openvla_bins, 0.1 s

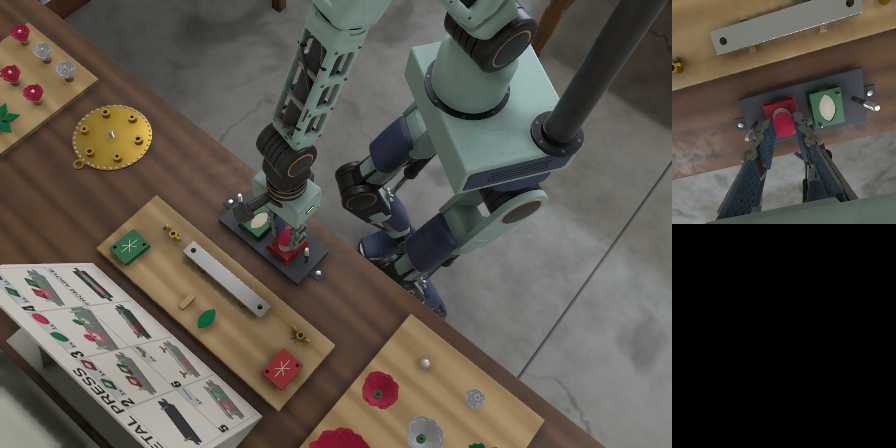R -88 16 1204, -6 44 90, -77 -59 24, 28. Base. Camera 1909, 6 -44 -90

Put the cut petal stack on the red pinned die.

128 128 129 128 128 128 41 128 128 128
